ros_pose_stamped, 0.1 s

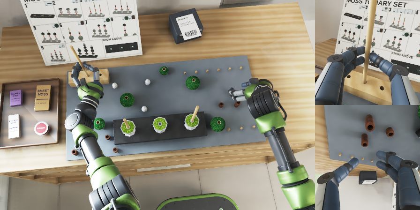R 599 -154 104, 44 24 -87, -47 88 0, 34, tips 0 -26 145, 12 25 147, -12 25 147. L 739 425 142, 96 27 -11, 27 -96 0, 5, tips 0 11 145, 12 -11 147, -12 -12 146. Camera 230 193 1082, 33 -3 -94, -11 -99 -1
right_pose: {position: {x: 0.5985, y: -0.1541, z: 0.1045}, orientation: {x: -0.232, y: 0.937, z: 0.064, w: 0.252}}
right_gripper: {position: 0.0345}
right_thumb: {thumb_x: 0.0000, thumb_y: -0.0264, thumb_z: 0.1454}
right_index: {index_x: 0.0115, index_y: 0.0252, index_z: 0.1469}
right_middle: {middle_x: -0.0115, middle_y: 0.0251, middle_z: 0.1467}
left_pose: {position: {x: 0.7391, y: 0.4255, z: 0.1422}, orientation: {x: -0.738, y: -0.101, z: -0.661, w: 0.089}}
left_gripper: {position: 0.0051}
left_thumb: {thumb_x: 0.0000, thumb_y: 0.0108, thumb_z: 0.1451}
left_index: {index_x: 0.0115, index_y: -0.0109, index_z: 0.1472}
left_middle: {middle_x: -0.0115, middle_y: -0.0118, middle_z: 0.1463}

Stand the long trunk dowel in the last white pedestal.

right_pose: {position: {x: 0.5984, y: -0.1542, z: 0.1045}, orientation: {x: -0.232, y: 0.937, z: 0.064, w: 0.252}}
right_gripper: {position: 0.0347}
right_thumb: {thumb_x: 0.0000, thumb_y: -0.0265, thumb_z: 0.1453}
right_index: {index_x: 0.0115, index_y: 0.0253, index_z: 0.1468}
right_middle: {middle_x: -0.0115, middle_y: 0.0254, middle_z: 0.1467}
left_pose: {position: {x: 0.7367, y: 0.4244, z: 0.1690}, orientation: {x: -0.737, y: -0.101, z: -0.662, w: 0.090}}
left_gripper: {position: 0.0000}
left_thumb: {thumb_x: 0.0000, thumb_y: 0.0042, thumb_z: 0.1424}
left_index: {index_x: 0.0115, index_y: -0.0044, index_z: 0.1445}
left_middle: {middle_x: -0.0115, middle_y: -0.0066, middle_z: 0.1443}
